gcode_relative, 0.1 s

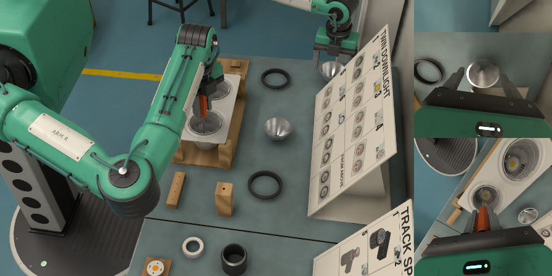R 490 -57 950, -1 0 -100, 65 76 0, 25. L 807 251 853, 0 0 -100, 98 -17 0, 87. Base. Camera 738 -957 1868, -18 65 -74, 98 19 -6

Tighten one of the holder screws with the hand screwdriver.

T1 G91 G1 X0.1 Y-0.2 Z-0.5 A0.0 B0.0 C0.0 S0.0
